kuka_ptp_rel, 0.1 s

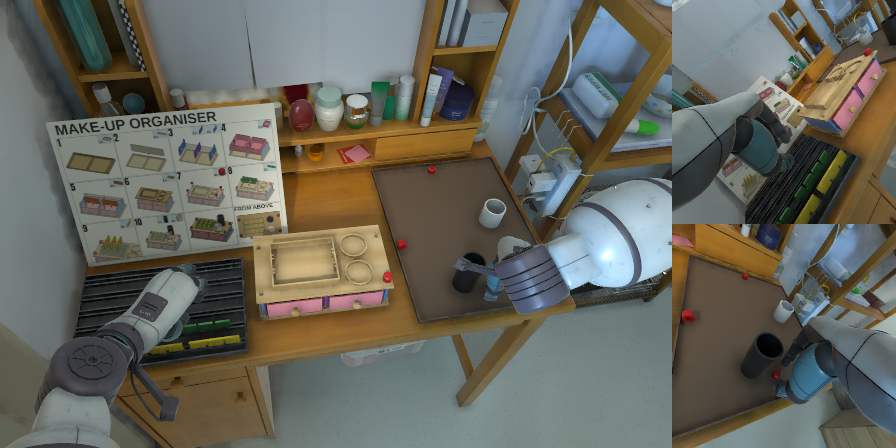R joints 72 28 -101 112 30 -107 139, 525 -60 799, 2 -2 -100, 64 -77 3, 14, tips 22 34 153, 23 82 155, 9 55 93. L joints 21 72 -28 91 128 -26 -79, 647 506 891, 40 -13 -91, -66 65 -38, 20, tips 21 -38 153, 29 -78 155, 5 -78 154. Torso joints 545. Base. Camera 223 442 1605, 55 -26 -79, -39 -92 4

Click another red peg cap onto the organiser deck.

R: PTP_REL {A1 2.23, A2 -0.44, A3 -2.30, A4 0.16, A5 1.70, A6 0.96, A7 1.75}
L: PTP_REL {A1 0.05, A2 0.14, A3 0.12, A4 0.16, A5 0.05, A6 0.06, A7 0.05}
L: GRIP(20.3)
SET_torso({t1 -1.0})
